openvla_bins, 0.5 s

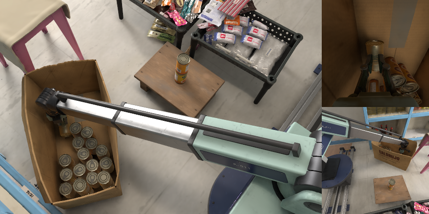R -435 64 1501, -3 40 91, 96 -25 14, 16. Base. Camera 1484, 3 -40 -92

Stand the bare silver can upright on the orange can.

127 124 130 128 128 128 41 128 128 128
